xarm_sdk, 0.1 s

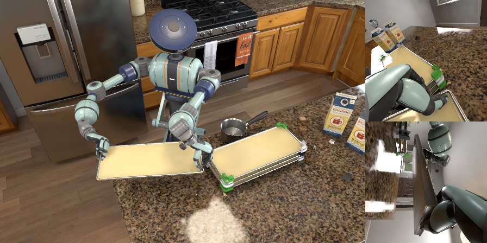R 796 -69 145, 85 42 -33, -26 86 44, 0, tips 14 39 125, 17 49 125, 6 45 63, -10 43 55. L 663 374 135, 16 3 -99, 47 -88 5, 0, tips 51 -27 119, 20 -42 116, 5 -43 113, -11 -43 112. Camera 1495 622 1168, -69 -28 -67, -36 93 -2
right.set_servo_cartesian([796.0, -68.9, 145.2, 126.4, 56.8, 148.1])
right.set_gripper_position(0)
right.move_thumb(14.4, 39.3, 125.0)
right.move_index(17.2, 49.5, 125.1)
right.move_middle(6.2, 44.7, 62.7)
right.move_ring(-10.3, 43.0, 55.2)
left.set_servo_cartesian([662.8, 374.4, 134.9, 177.0, -8.8, 28.7])
left.set_gripper_position(1)
left.move_thumb(51.1, -27.2, 119.1)
left.move_index(20.4, -41.9, 115.9)
left.move_middle(5.0, -42.7, 113.0)
left.move_ring(-11.3, -43.1, 111.6)

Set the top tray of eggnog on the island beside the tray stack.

right.set_servo_cartesian([794.8, -68.2, 145.2, 126.6, 56.9, 147.9])
right.move_thumb(18.8, 70.6, 110.4)
right.move_index(22.5, 21.4, 110.2)
right.move_middle(6.3, 44.8, 62.8)
right.move_ring(-10.3, 42.6, 55.4)
left.set_servo_cartesian([661.9, 374.0, 136.0, 177.0, -8.7, 29.3])
left.set_gripper_position(4)
left.move_thumb(50.7, -35.8, 117.1)
left.move_index(19.4, -36.6, 112.0)
left.move_middle(5.3, -37.7, 108.4)
left.move_ring(-10.5, -39.8, 109.4)
